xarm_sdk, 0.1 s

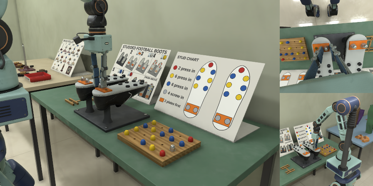R 392 43 169, 0 0 -100, -23 97 0, 28. Base. Camera -37 -772 404, 58 76 -30, 79 -61 0
arm.set_servo_cartesian([392.4, 42.9, 168.7, 180.0, 0.0, -166.8])
arm.set_gripper_position(174)
base.move(0.0, 0.0, 0.0)

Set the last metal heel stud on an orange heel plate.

arm.set_servo_cartesian([392.9, 42.4, 168.6, 179.9, -0.1, -166.9])
arm.set_gripper_position(158)
base.move(0.0, -0.1, 0.0)
